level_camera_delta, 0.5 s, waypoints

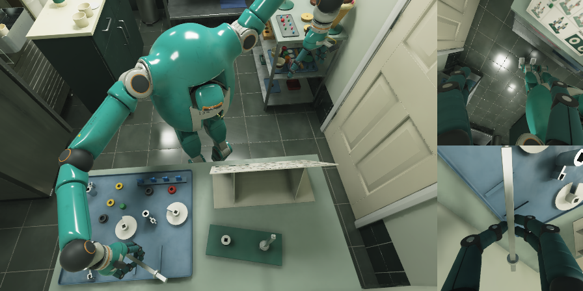R -295 811 55, 24 97 1, 43 -12 89, 6, tips 0 -11 144, 12 12 146, -12 12 146. L 305 579 683, 0 100 0, -84 0 -55, 126, tips 0 75 145, 12 -74 147, -12 -74 147. Base. Camera 939, -3 86 51, 100 3 0

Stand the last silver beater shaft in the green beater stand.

R517463514523560471494t500527484i500478489m500478489 L500500500 B500500500
